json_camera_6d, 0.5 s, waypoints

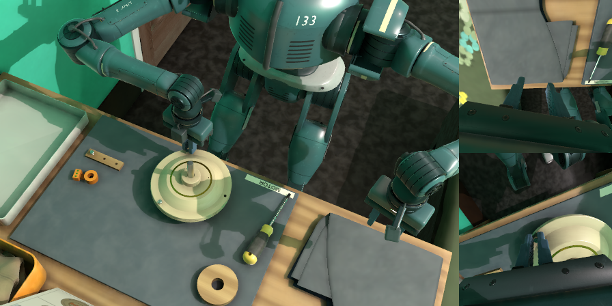R -99 -16 1239, -3 54 84, 84 47 -27, 9. L 310 149 1011, -4 55 84, -77 -55 32, 40. Base. Camera 1104, 4 -55 -83
{"right": {"position": [-0.099, -0.016, 1.239], "rotation": [0.546, -0.693, 0.470, 0.837, 0.475, -0.273], "gripper": 0.009}, "left": {"position": [0.310, 0.149, 1.011], "rotation": [-0.636, 0.631, -0.444, -0.771, -0.549, 0.322], "gripper": 0.040}, "base": [0.000, 0.000, 0.000]}

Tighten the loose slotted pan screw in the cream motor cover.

{"right": {"position": [-0.104, -0.016, 1.239], "rotation": [-0.196, -0.828, 0.526, 0.980, -0.142, 0.141], "gripper": 0.024}, "left": {"position": [0.310, 0.148, 1.011], "rotation": [-0.634, 0.631, -0.446, -0.772, -0.547, 0.324], "gripper": 0.040}, "base": [0.000, 0.000, 0.000]}
